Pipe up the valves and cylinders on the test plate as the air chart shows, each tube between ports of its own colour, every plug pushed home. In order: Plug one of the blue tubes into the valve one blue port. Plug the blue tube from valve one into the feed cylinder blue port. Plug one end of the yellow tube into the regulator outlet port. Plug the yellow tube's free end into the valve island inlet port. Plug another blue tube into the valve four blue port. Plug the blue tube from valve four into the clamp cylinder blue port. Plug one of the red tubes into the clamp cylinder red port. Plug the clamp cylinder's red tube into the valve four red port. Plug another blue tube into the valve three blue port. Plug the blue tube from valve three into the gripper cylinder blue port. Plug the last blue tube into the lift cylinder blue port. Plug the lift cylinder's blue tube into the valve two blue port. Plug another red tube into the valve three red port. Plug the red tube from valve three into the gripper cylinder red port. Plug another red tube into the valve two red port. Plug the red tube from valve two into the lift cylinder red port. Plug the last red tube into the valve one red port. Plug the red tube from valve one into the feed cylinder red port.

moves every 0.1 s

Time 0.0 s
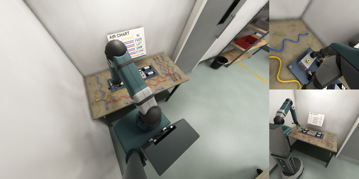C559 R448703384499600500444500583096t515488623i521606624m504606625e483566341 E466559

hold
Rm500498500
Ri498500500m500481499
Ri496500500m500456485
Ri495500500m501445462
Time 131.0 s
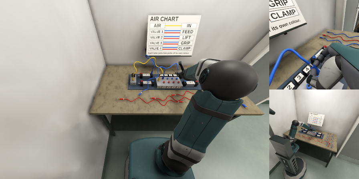C548 R598624408470566569593505536000t517536605i519557607m507545563e560538291 E500549

R517530520508502497500
R510524516505501498500
R504519513503500499500t503517491i505481485
R501511508t502515493i504482487
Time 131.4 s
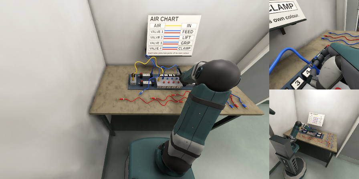C548 R602633415472562573593500536000t517536605i519557607m507545563e565544302 E500549

Rt502513494i504484488m500500499
Rt501510496i503486490
Rt501506498i502489492
Rt502509497i503487491
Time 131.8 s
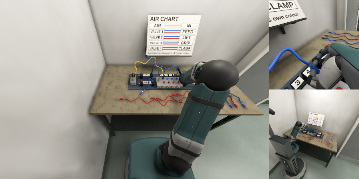C548 R602633415472562573593500536001t517534606i523556607m507545562e565545303 E500549

Rt502507497i500489492
Rt502508497i498490493
Ri499490493m500500501
hold
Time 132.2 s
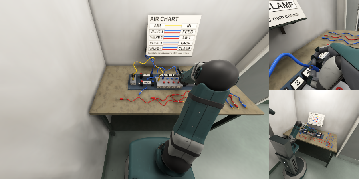C548 R602633415472562573593500536001t516534607i525555606m507545562e565545303 E500549

Rt504509496
hold
hold
hold
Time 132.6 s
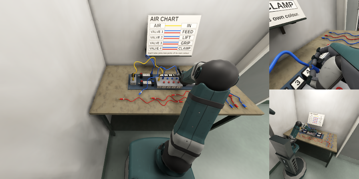C548 R602633415472562573593500536002t517534607i524555607m507545563e565545303 E500549

hold
hold
hold
Rt504510496
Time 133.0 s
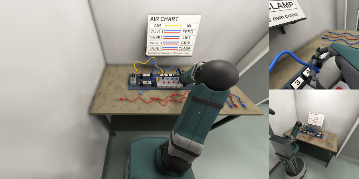C548 R602633415472562573593500536002t517534607i524556607m507545563e565545303 E500549

hold
hold
hold
hold
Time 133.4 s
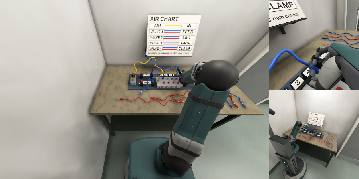C548 R602633415472562573593500536002t518533607i524556607m507545563e565545303 E500549

R500500499498503505500
R499500498497505510500t504510495
R499500498496506512500
R498501498496506511500
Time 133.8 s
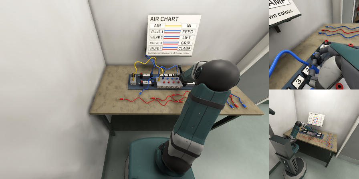C548 R601633414469561573594512531002t519533607i524556607m507545563e565544303 E500549

R499500498497504507500
hold
hold
R500500500500500500500
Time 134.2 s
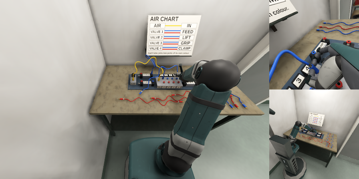C548 R601633414467561572594518527002t520533607i524556607m507545563e564544302 E500549

hold
Rt503512494i497489493
hold
R502503501t503511495i498491494
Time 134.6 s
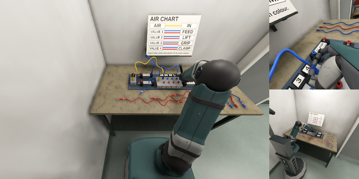C548 R601633414467561572594518527002t520534607i522556607m507545563e564544302 E500549

R503507502i498491494
R503510501i498491494
R502510500
R501506499t501512494i502491495
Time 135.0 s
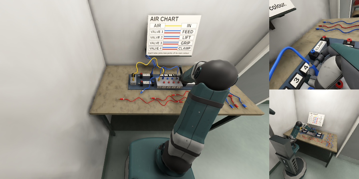C548 R602637414468561572595518527002t521534607i519556607m507545563e565545304 E500549

Rt501515493i502489494
R501501498500501500500t501516492i503488493
R502501496t500511495i501491495m500500499
R502502494t500512494i500489493
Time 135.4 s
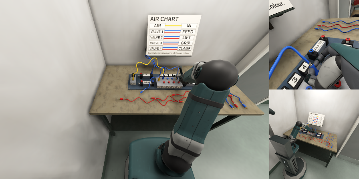C548 R603638413468561572595518526001t522534607i519556607m507545562e566545304 E500549

R502500494500501500500t500513493
R502500495t500512494
Rt501514493i498487491
Rt502511494i497488492
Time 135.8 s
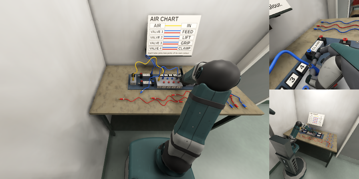C548 R603638411469561573595518525001t519535606i522556607m507545562e566545303 E500549

Rt503509495i497490493
Rt503510495m500500501
Rt503513493i502489493
Rt502515493i503488493
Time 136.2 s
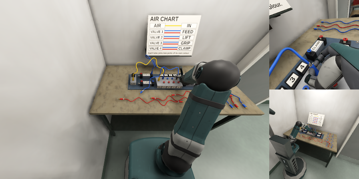C548 R603638411469561573595518525002t521534606i519556607m507545562e566545303 E500549

Rt501517491i503486491
Rt501518490i503484490
Rt501520488i504482487
Rt502521487i504481486
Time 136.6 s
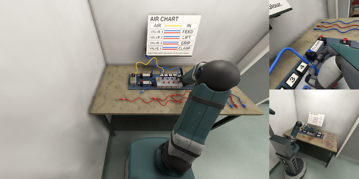C548 R603638411469561573595518525001t521535606i519557607m507545563e566545303 E500549

hold
Rt502520488
hold
hold
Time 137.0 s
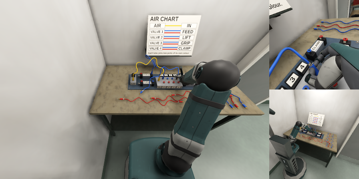C548 R603638411469561573595518525001t521535606i519557607m507545563e566545303 E500549

R500495500
R500490500
R500487500
R500488500t500517491i503484489m500500499
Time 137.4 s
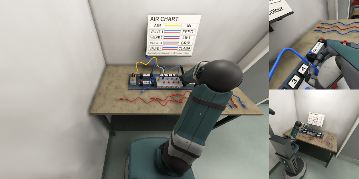C548 R603634411469561573595518525001t521535606i519557607m507545563e565544301 E500549

R500493500t500512494i503487492m500501498
R500497500t499508496i501491494
Ri502491494
Rt500511495i502489493m500499501
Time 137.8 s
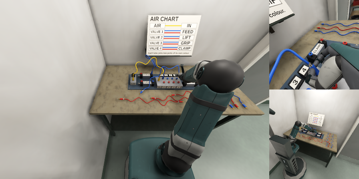C548 R603633411469561573595518525002t520534606i518557607m507546561e564543300 E500549

Rt501514493i503487491
Rt501511495i503489493
Rt501509496i502491494
R499501502501499498500t501511495i501488492
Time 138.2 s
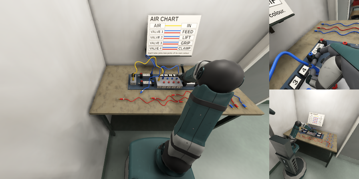C548 R603633412469561573595518526001t519535606i522557608m507545562e564543300 E500549

R499502507503495493500t502508497i497490493
R498504510504493489500i501490494
R498504510504493488500t502511495i503489493
R498503507503495491500t502514493i503487491
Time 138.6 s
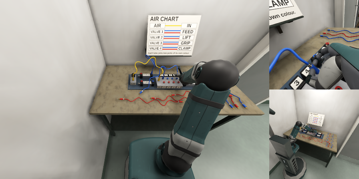C548 R603634415471562573594503534001t519534606i525556607m507545562e565545303 E500549

Rt502516491i501484488
R499500502t503512494i497488491
Rt502508497i500490494
Ri502491495
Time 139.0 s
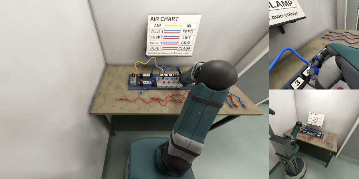C548 R602634416472562573593501536001t520534606i519557607m507545562e565546304 E500549

R500500500500500500500
hold
hold
R500501500
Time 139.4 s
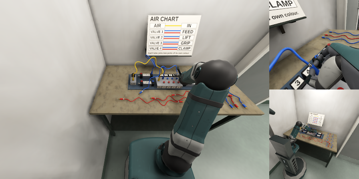C548 R602634416472562573593501536002t520534606i519557607m507545562e565546304 E500549

R500504499
R499508499500500499500
R500509500
R500508500
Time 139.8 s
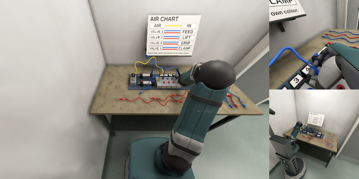C548 R602637416472562573593500536002t520534606i519557607m507545562e566546306 E500549

R500505500
R500502499
R501501497t500509496i502491494
R502500494500501500500
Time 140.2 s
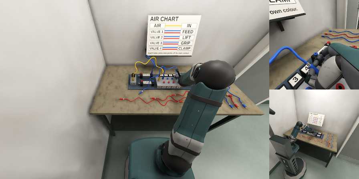C548 R602638415472562573593500536002t520534606i520557607m507545562e566547306 E500549

R502499493t499510495i501490493
R503499493500501500500
R503500493t500513494i502487491m500500501
R503500492500501501500t501514493i504485490
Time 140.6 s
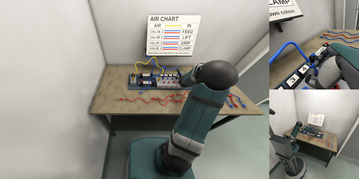C548 R603637413473562574594499535002t520534606i518557608m507545562e566546304 E500549

Rt501517491i504483488
Rt500519489i504482486
Rt500521487i505480484
hold
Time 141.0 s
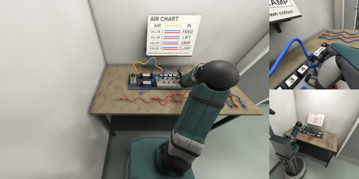C548 R604637412473562574594500534002t521535606i519557608m507545563e566545304 E500549

hold
Rt500520488
R499501498
hold
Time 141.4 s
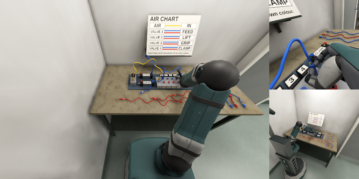C548 R604637412473562574594500534001t521535606i519557608m507545563e566545304 E500549

hold
hold
Rt498519489i504481486
Rt498515492i504484489m500500499
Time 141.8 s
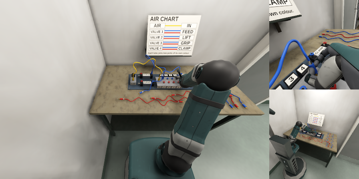C548 R603637411473562574594500534001t522535606i519557607m507545563e566545304 E500549

Rt497511494i503487491m500501498
R500501500500500500500t496508496i502490493
R500499500m500500499
R500494500t497510495i503488492m500499501
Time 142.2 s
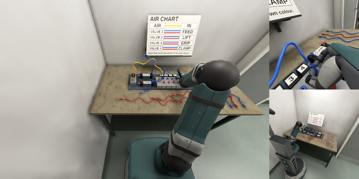C548 R603637411473562574594500534002t519534606i518557607m507546561e566545304 E500549

R501489500t498508496i502490493
R500487500
R500490500
R500494501
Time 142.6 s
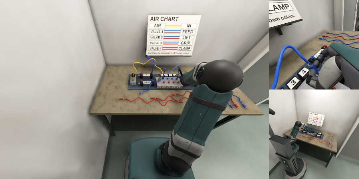C548 R604632411473562574594500534002t518534606i518557608m507545562e565544301 E500549

R500498500
hold
hold
hold
hold
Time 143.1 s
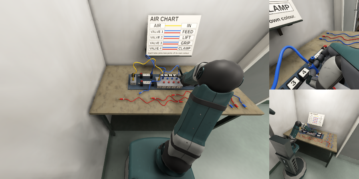C548 R604632411473562574594500534002t518534606i518557608m507545562e565543301 E500549

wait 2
R499504504500499500500
R498508508
R497510510500499500500
R498509508
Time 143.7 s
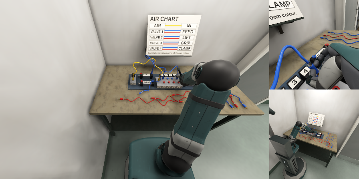C548 R603634413473562574594500535002t518534606i518557608m507545562e566545304 E500549

R499508504
R500507501
R500505500
R500504499t501509497i503488492
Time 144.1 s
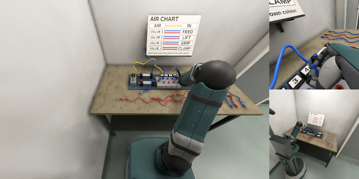C548 R603637415472562574594500535002t518534606i518557607m507545562e566547306 E500549

R500503496t501511496i503486491
R501503493t501514494i504485489
R501502491500501500500t501516492i504483487
R502502491t501518490i505481485
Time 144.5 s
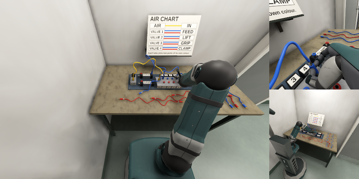C548 R603637414473562574594500535002t519534606i518557607m507545562e566546305 E500549

Rt501520489i505480484
hold
hold
Rt500520489i505479483
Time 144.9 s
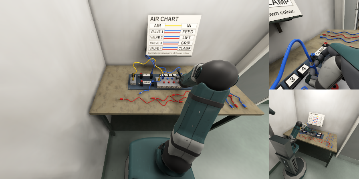C548 R603637412473561574594499535002t520534606i519557608m507545562e566546304 E500549

R500505496
R499508496
R499511496
R499513495
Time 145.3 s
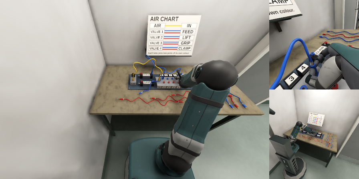C548 R603638412473561574594499535001t520535606i519557608m507545562e566546305 E500549

R499514495
R498516496t501521487i504480486
R498514496
R498511496
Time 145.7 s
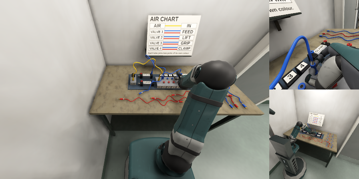C548 R603640412473561575594498535001t521535606i519558608m507545562e567547306 E500549

hold
hold
R499504497
R499500497
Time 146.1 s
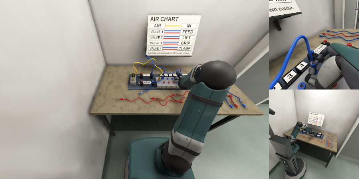C548 R603640412473562574594499535001t522536605i519558608m507545562e567547306 E500549

R500499497
hold
hold
hold
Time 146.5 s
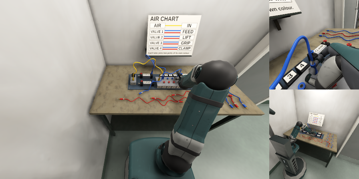C549 R603640411473562574594499535001t521536606i519558609m507545562e567546305 E500549

hold
Rt499519488
Rt500510495i502489494
Rt500499500i500500501
Rt500497500i500502500
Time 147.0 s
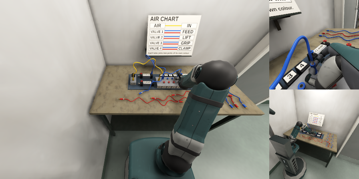C548 R603640411473562574594499534001t521536606i519558609m507545562e567546305 E500549

R500500499t500495501i499504499
Rt499493501i499508498m500499503
Rt498494501m500499506
R499500500t497498499i499503499
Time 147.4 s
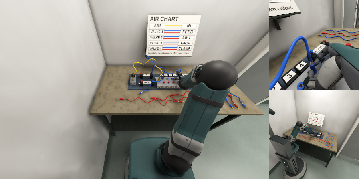C548 R603640411473562574594500534012t520528607i518566608m507544565e567546305 E500549

Rt497501499m500500506
Rm500500506
Ri500499500m500500505
Rm500500503
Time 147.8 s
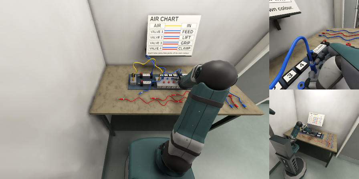C548 R603640411473562574594500534011t518529606i517566608m507544572e567546305 E500549

Rm500500502
hold
hold
R504497490500502500500
R508493480500503500500
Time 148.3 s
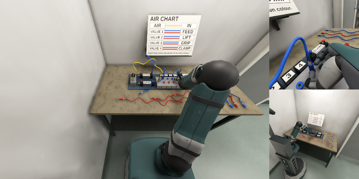C549 R604640408474562574594500533010t518529606i517565608m507543574e566546304 E500549

R510486472500504500500
R508481471500504500500
R505478471498503500500
R498478471495501500500
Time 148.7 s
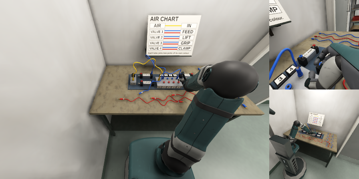C548 R607632397477563574596500529010t517529606i517565608m507543574e564540294 E500549

R483480470490497500500
R469483469485493500500
R459484469482489500500
R454485469480487501500
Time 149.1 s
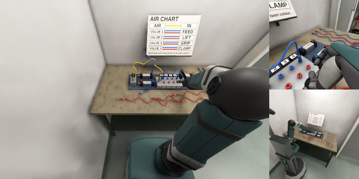C548 R594625383471576558592507538010t517529606i517565608m507543574e555533278 E500549

R452486469480487502500
R452485469480486502500
R452484468480485502500
R453484467480485502500
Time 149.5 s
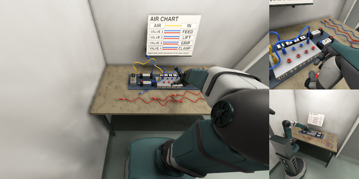C548 R576620368461587529584521551010t517529606i517565608m507543574e548531262 E500549

R453484467481485503500
R455485469482486503500
R462488476485488502500
R471492483489491502500
